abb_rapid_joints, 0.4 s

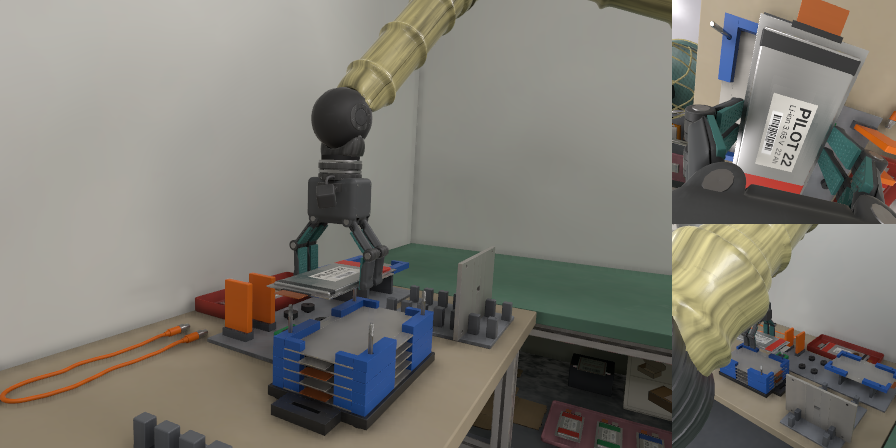R joints 117 10 35 94 -56 -45 -19, 770 -25 967, 0 0 -100, 96 -27 0, 100. Torso joints 773. Base. Camera 596 612 1130, 27 -96 -13, -96 -27 3
MoveAbsJ [116.7,10.4,34.9,93.7,-55.6,-44.7,-19.2], vmax, fine, tool0;
g_MoveTo 99.6;
Set_torso [773.4];
Set_base [0.0,0.0,0.0];

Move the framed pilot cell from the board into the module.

MoveAbsJ [117.5,10.3,34.9,96.8,-55.6,-43.5,-17.4], vmax, fine, tool0;
g_MoveTo 91.9;
